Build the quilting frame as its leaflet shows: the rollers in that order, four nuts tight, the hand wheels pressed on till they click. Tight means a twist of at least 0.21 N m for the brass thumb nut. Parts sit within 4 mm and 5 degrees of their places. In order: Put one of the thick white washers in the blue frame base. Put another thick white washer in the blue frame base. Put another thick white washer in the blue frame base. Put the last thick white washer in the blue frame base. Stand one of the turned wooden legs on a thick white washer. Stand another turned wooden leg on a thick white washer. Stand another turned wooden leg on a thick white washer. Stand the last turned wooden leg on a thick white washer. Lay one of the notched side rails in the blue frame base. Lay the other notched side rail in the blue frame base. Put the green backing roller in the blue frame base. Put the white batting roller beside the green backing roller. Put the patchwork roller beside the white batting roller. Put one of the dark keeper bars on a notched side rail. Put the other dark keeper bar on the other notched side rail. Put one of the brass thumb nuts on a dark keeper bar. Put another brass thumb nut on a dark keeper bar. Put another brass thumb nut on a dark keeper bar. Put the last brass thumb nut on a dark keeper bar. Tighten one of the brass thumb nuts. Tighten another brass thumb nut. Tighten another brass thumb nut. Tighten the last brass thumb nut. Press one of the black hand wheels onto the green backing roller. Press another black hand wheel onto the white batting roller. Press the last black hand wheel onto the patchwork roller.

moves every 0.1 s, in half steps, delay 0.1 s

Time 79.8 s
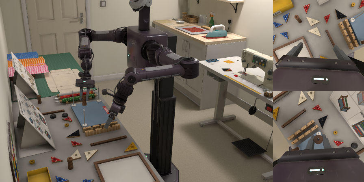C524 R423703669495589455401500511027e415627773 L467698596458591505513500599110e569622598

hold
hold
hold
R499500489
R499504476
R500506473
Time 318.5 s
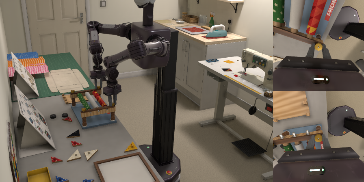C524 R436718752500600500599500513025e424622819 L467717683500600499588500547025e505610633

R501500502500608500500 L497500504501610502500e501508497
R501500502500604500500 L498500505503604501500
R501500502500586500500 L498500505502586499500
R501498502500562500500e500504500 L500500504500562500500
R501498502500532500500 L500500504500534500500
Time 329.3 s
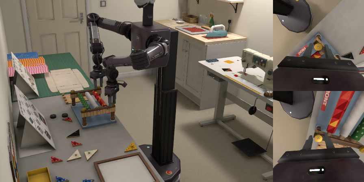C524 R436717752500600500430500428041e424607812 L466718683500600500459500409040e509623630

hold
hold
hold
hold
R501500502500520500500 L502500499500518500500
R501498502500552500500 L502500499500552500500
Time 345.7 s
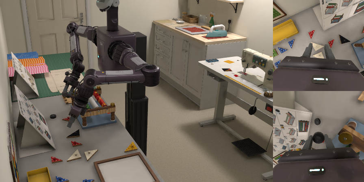C524 R385717714464576447544564563041e393627819 L419699589458591505513500599043e522630592

R507484514478472513500e597512566
R511480519469462515500e612506561
R516472528461450517500e610490551
R522468536456446515500e576476527 Le496494497
R526468543455444509500
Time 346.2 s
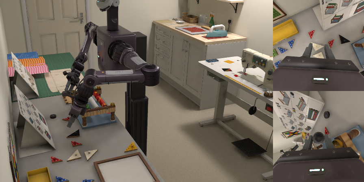C524 R388710720482550415511587549041e421626834 L419699589458591505513500599043e521630592

R527466547453442503500
R531464549450440498500e463496489 Le498500496
R533464557452442492500
R533464564456446488500
R525468557469460491500 L503498501
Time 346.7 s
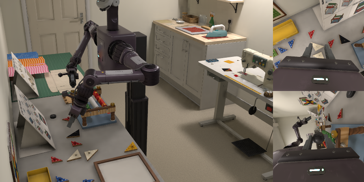C524 R396700735531508405497600507041e415626832 L418699589458591505513500599043e521630592

R518478540484478495500
R511488523
hold
hold
R502500499
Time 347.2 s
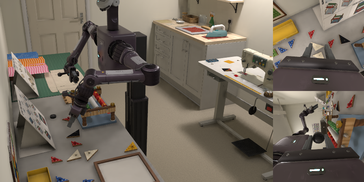C524 R398697741540500408499600500041e414626831 L419699589458591505513500599043e521630592

hold
B497495499
B490485498
B484474497
B482471497
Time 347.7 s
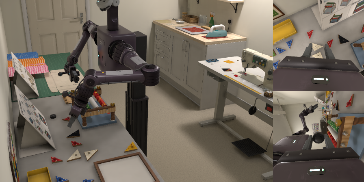C524 R400697747540501408499600501041e416626839 L419700595458591506513499599043e522630599

B485476497
hold
hold
R498496479502498499500
hold
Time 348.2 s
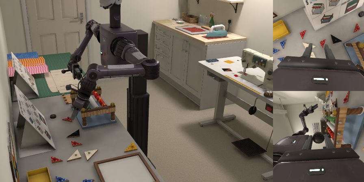C524 R401697756540500408500600500041e418626846 L419699604458591506514500599043e522630606

hold
hold
hold
R501500502
hold
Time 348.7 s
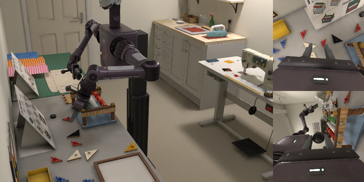C524 R401697757540500408500600500041e418626846 L420698605458591505514500599043e522630606

hold
R505512496
R506528495
R507550488
R510570480
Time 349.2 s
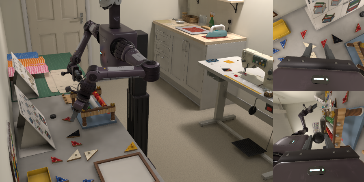C524 R401704754540500408500600500041e412629843 L420699604458591506514500599043e522630606

R512576479
R512572483
R509554487
R507536492
R505522496
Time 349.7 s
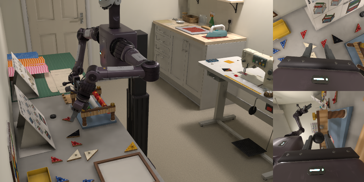C524 R404721749540500408500600500041e401641835 L420699604458591506514500599043e522630606

R503512496
hold
hold
hold
hold
R490500494
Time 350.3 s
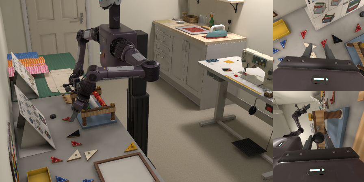C524 R404722749540500408500600500041e400642834 L419699604458591506514500599043e522630606

R479500484
R477500480
R480500481
R488500486
R500500491
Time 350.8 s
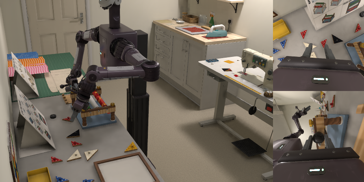C524 R398723744540500408500600500041e399645832 L419699604458591506514500599043e522630606

R505498493
R506498495
R506500495
R505500493
R505500491
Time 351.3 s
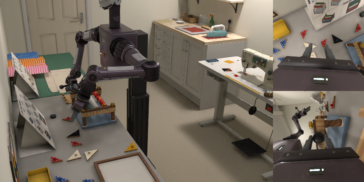C524 R399723742540500408500600500041e398645831 L420699604458591506514500599043e522630606

R505500491
hold
hold
hold
R503500496
R505498493
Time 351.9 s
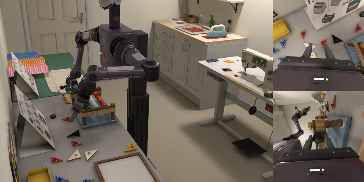C524 R400723741540500408500600500041e398646831 L420699604458591506514500599043e522630606

R506498490
R505498491
R505498493
R506498490
hold
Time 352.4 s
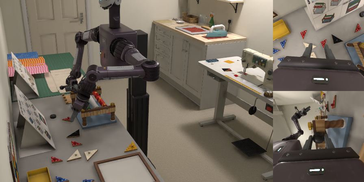C524 R400723740540500408500600500041e398646831 L419699604458591506514500599043e522630606

hold
R504498498
R502498504
R499498507
R498498510
hold
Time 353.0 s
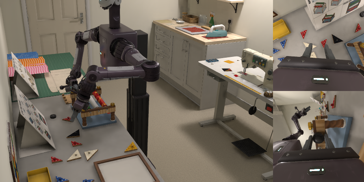C524 R400723740540500408500600500041e398645831 L420699604458591506514500599043e522630606

R497498508
hold
hold
R502500504
hold
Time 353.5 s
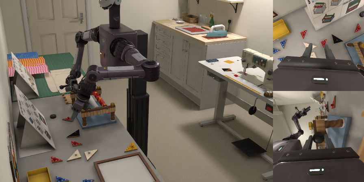C524 R399723741540500408500600500041e398645831 L419699604458591506514500599043e522630606

hold
hold
hold
R504498498
hold
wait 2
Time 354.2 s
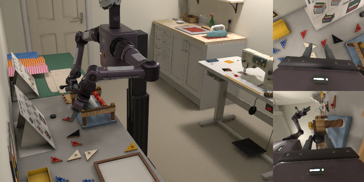C524 R400723741540500408500600500041e398645831 L420699604458591506514500599043e522630606

R498500510
R496500520
R504498527
R519498529
R524498526
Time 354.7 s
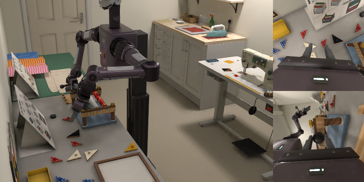C524 R401723746540500408500600500041e400644833 L419699604458591506514500599043e522630606

R520498519
R512500510
R506500504
hold
hold
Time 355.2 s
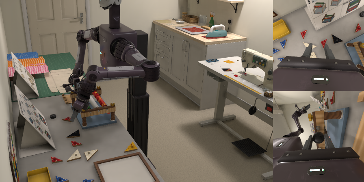C524 R403723748540500408500600500041e401643834 L419699604458591506514500599043e522630606

R488500495
R479500488
R479500484
R481500480
R493500486
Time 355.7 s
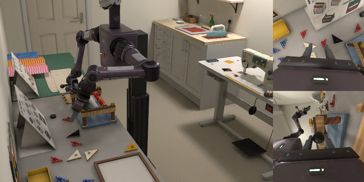C524 R399723745540500408500600500041e399645832 L419699604458591506514500599043e522630606

R503498492
R505498493
R504500494
R504500494
R505500493
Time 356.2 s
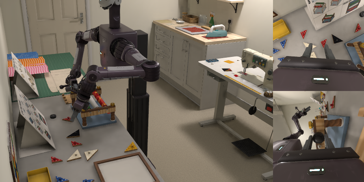C524 R399723743540500408500600500041e399645832 L420699604458591506514500599043e522630606

R505500493
R506500490
hold
R505500497503498501500
hold
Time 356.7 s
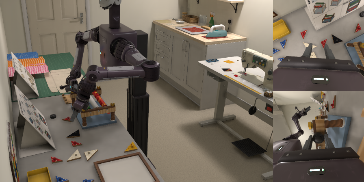C524 R400723741540500409500600500041e398645831 L420699604458591506514500599043e522630606

R503500501
hold
R504500498
R505500493
R506500490
R507500492
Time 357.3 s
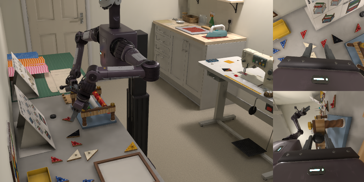C524 R400723740541500409500600500041e398645831 L420699604458591506514500599043e522630606

hold
R506500495
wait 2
R503500501
R501500506
R498500510
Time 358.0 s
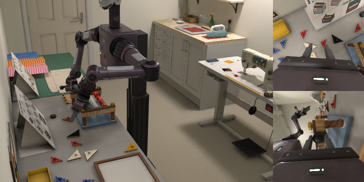C524 R400723740540500409500600500041e398645831 L420699604458591506514500599043e522630606

R498500510
R498500510
hold
hold
R500500504
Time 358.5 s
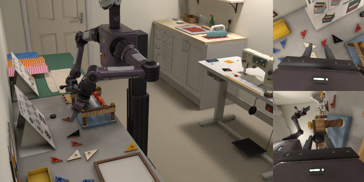C524 R400723741541501409500600501041e398645831 L420699604458591506514500599043e522630606

hold
R502502504
hold
hold
hold
R497500513
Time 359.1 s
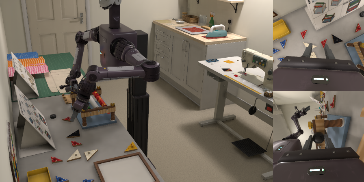C524 R399723742541500409500600500041e398645831 L420699604458591506514500599043e522630606

R495500522
R505502529
R517502530
R524500526
R522498518
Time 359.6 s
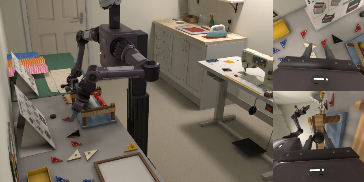C524 R402723748541501409500600501041e400643834 L420699604458591506514500599043e522630606

R513498509
hold
hold
hold
hold
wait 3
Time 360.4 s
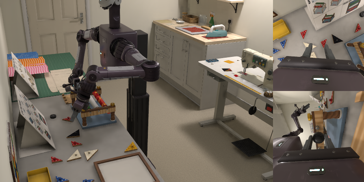C524 R403723749541501409500600501041e401643834 L420699604458591506514500599043e522630606

hold
R491498491
R480496483
R478496477500498500500
R480498477
R490498485
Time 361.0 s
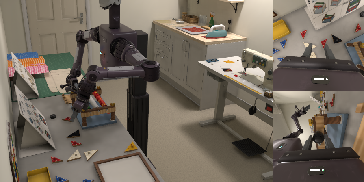C524 R399723745542500409500600501041e399644832 L419699604458591506514500599043e522630606

R501498493498500501500
R505498493
R507498492
R505498493
R504500494
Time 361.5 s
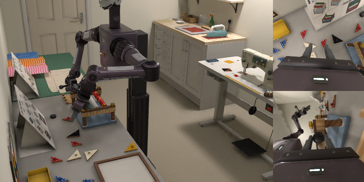C524 R399723742542500409500600500041e398645831 L420699604458591506514500599043e522630606

R505498493
R508498494
hold
hold
hold
R503498496
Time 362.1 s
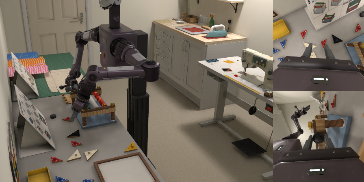C524 R400723741542500409500600500041e398645831 L420699604458591506514500599043e522630606

R504500494
R505500491
R505500491
R507500492
R506500490
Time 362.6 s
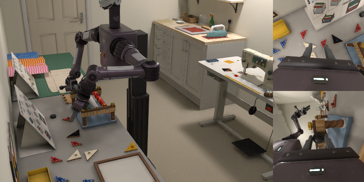C524 R400723740541500409500600500041e398646831 L419699604458591506514500599043e522630606

hold
hold
R504498498
R501498506
R500498509
R498498510
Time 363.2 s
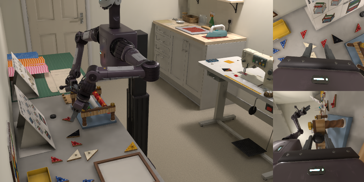C524 R400723740541500409500600500041e398645831 L420699604458591506514500599043e522630606

hold
R497500508
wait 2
R500500504
R501500502
R503500501
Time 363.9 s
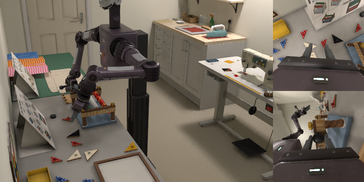C524 R400723740542500409500600500041e398646831 L420699604458591506514500599043e522630606

R504500500500500500515
R504500498500500500511
hold
hold
hold
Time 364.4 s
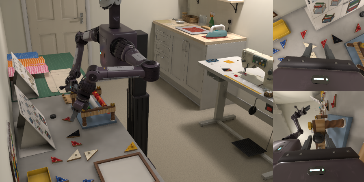C524 R400723740541500409500600500056e398646831 L420699604458591506514500599043e522630606

hold
hold
hold
R495498513
R487494529
R483476542508498503500
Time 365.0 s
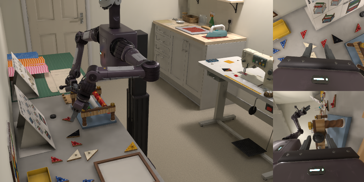C524 R399722743542500409500600500052e398645832 L420699604458591506514500599043e522630606

R481456543514494506504
R481448511521492512500
R484450477529490515500e520452522
R480460454536486518500
R470478439544482525500
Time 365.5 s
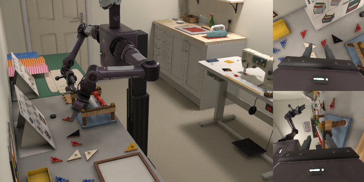C524 R393711742547526416488597523056e403630838 L420699604458591506514500599043e522629606

R460492424549480532500
R457502421553480534500
R458506423552480539500e408472412
R456508424552480542500e404464387
R452512425550480542500e412460361
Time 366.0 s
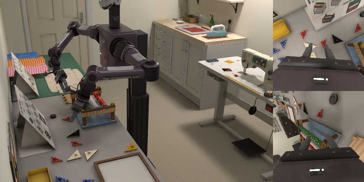C524 R380711721542576450451565558056e381624818 L419699604458591506514500599043e522630606

R450520426545480542500e426456340
R450530429542482544500e448466334
R451542433539482543500e469482328
R459556444534484537500e489500341
R472566460525488532500
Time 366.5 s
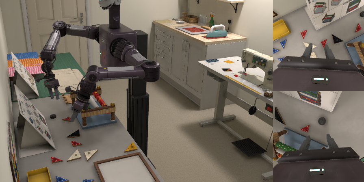C524 R366721701511599491424514563056e369617773 L420699603458591506514500599043e523630606

R484566481517492525500
R494552496509496513500
R499534503
R500516504
R502504504500500500500
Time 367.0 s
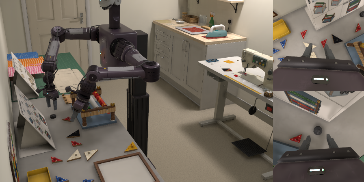C524 R364733698500600500420500560056e370622760 L420699604458591506514500599043e523630606

hold
hold
R502508499
R502520499
R501538497
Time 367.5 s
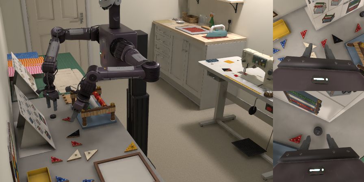C524 R364736698500600500420500560056e371624759 L420699604458591506514500599043e523630606

R501548497
R503548501
R501542502
R501528502
R501516502
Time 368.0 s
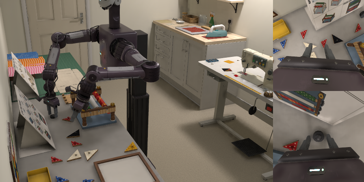C524 R364748697500600500420500560056e372632755 L420699604458591506514500599043e523630606

hold
hold
R499498503500500500460
R499500503500500500460
R502500504500500500460
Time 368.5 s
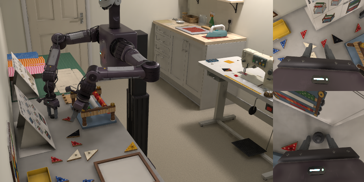C524 R364749697500600500420500560056e372632755 L420699604458591506514500599043e523630606

hold
hold
R501498502500500500460
R501498502500500500490
R501498502498500501490
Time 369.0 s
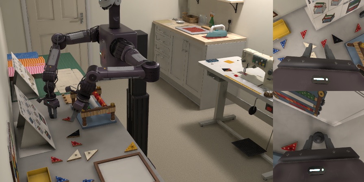C524 R364749697500600500420500560039e372632755 L420699604458591506514500599043e523630606

R501498502498500501490
hold
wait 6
R500498504
hold
hold
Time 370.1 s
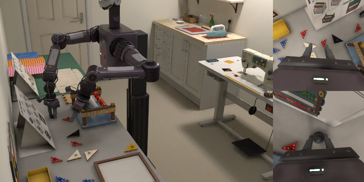C524 R364749697500600500420500560039e372632756 L420699604458591506514500599043e523630606

hold
R501486502
R501468502
R504442503499500498500
R506420499497500495500
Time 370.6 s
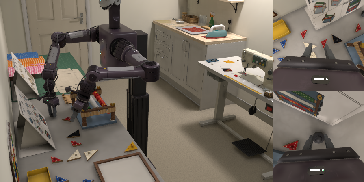C524 R364742697500600499420500560039e371628758 L420699604458591506514500599043e523630606

R504408500493504490500e492446533
R506402499488506484500
R514400511482508478500
R525404528480510472500
R537420549477510471500
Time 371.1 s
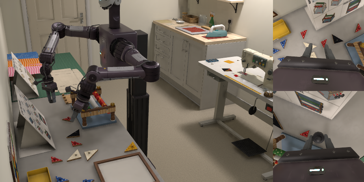C524 R367715699516598486426522564039e369615777 L420699604458591506514500599043e523630606

R548438566474512470500
R559456576471512468500
R563470578469512468500
R561480579467514469500e565528637
R559484580466514468500
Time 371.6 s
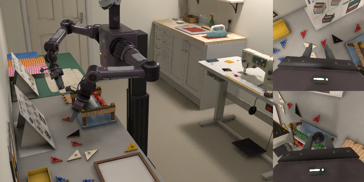C524 R382703719538582457445558560039e381620816 L420699604458591506514500599043e523630606

R560488577464512468500
R561492575463512469500
R559494576464514471500
R559496580464514473500
R558500581464512476500
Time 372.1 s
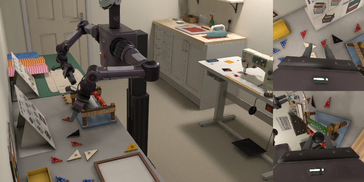C524 R398701740549549428472587540039e409626842 L420699604458591506514500599043e522630606

R554504578464512477500
R551514577467510478500
R547528573468510480500
R533552553472510483500
R520572532475508485500
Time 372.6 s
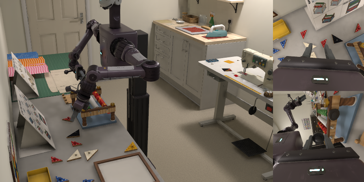C524 R411708760546513412494599511039e417627846 L420699604458591506514500599043e522629606

R516574505481506489500e430546461
R516566483488506495500e452562466
R517544472492504497500
R514520473
R510506480
